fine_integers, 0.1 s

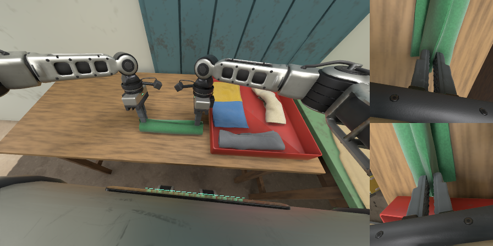R 384 -20 850, -32 4 -95, 95 4 -32, 8. L 379 199 851, -32 -10 -94, -95 -1 33, 8. Base. Head 5 58. Camera 109 6 1272, 53 5 -85, 9 -100 0
38448,-2027,85046,-19860,-20584,2827,841,37912,19918,85136,20313,-19711,-2399,819,0,0,0,882,10108

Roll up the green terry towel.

40445,-2241,84407,-19094,-19651,4343,606,39796,20268,84511,19434,-18905,-3892,639,-7,1,-2,877,10109
